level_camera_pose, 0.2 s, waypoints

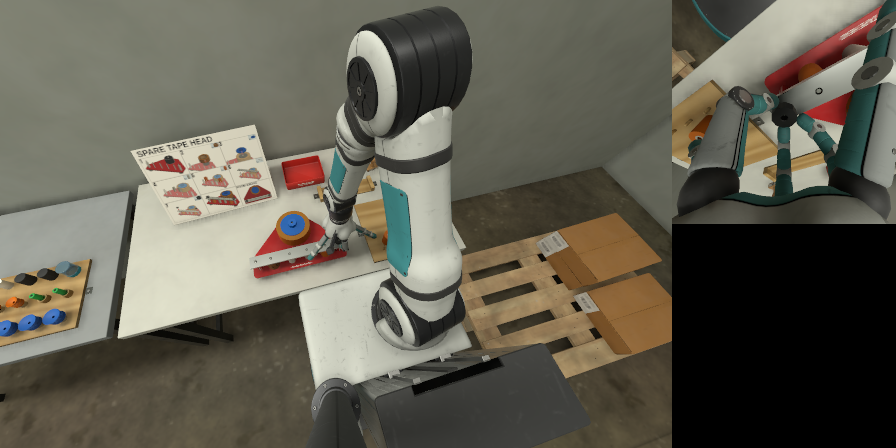R 11 789 378, 0 100 -1, -35 1 94, 33, tips 0 -24 147, 113 -36 129, 15 20 147, -15 20 147, -113 -37 129. Base. Head -15 61. Camera 1776, 0 87 49, 100 0 0
R503697345500600499465501594033t500500500i500500500m500500500r500500500l500500500 B500500500 E500500

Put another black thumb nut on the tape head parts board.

R503697345500600499465501594014t500503500i500500499m497495500r503495500
